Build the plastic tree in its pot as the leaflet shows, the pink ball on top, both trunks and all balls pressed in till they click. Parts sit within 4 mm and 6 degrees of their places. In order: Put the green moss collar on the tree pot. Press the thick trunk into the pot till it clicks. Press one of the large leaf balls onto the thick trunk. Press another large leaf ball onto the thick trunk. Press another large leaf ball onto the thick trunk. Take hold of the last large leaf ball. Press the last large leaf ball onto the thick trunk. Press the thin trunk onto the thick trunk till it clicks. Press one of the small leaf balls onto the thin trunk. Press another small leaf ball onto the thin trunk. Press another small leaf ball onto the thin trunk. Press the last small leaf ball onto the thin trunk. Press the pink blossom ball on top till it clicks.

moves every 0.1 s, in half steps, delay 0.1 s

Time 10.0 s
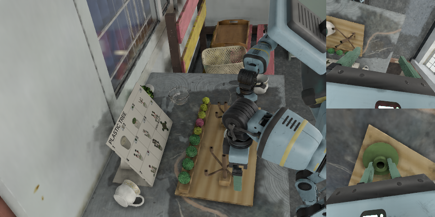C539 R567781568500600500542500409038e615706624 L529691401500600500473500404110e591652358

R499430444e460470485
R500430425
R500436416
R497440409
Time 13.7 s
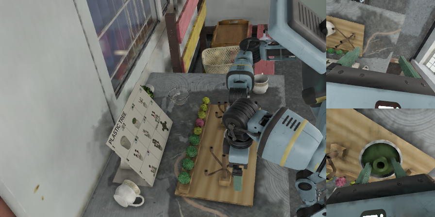C539 R546762509500600500542500409056e573700581 L529691401500600500473500404110e591652358

R502460506500502500500
R505446522500510500500
R508444541500518500500
R512454561500528500500
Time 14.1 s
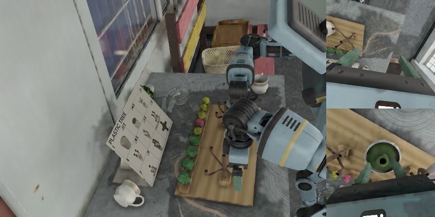C539 R547752514499600500535500406056e575695586 L529691401500600500473500404110e591652358

R514470573499534498500
R516476579499536498500
R516476579502536499500
R517476576502536499500e547480559
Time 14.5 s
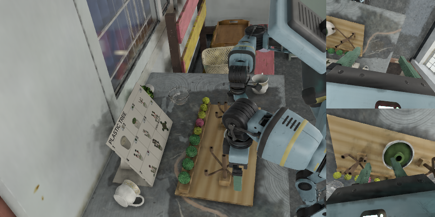C539 R550745530500600500510500401056e583692599 L529691401500600500473500404110e591652358

R517474576500536500500
R515474577500536500500
R515476577499536498500
R515476577501536498500
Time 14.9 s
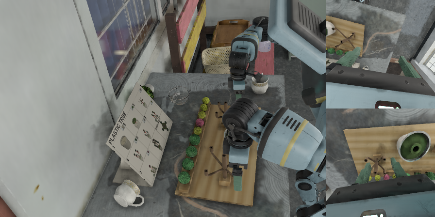C539 R553740547500600500483500401056e595689612 L529691401500600500473500404110e591652358

R515474575502536499500
R515472575500534500500
R517472576500534500500e561484536
R517472576500536500500
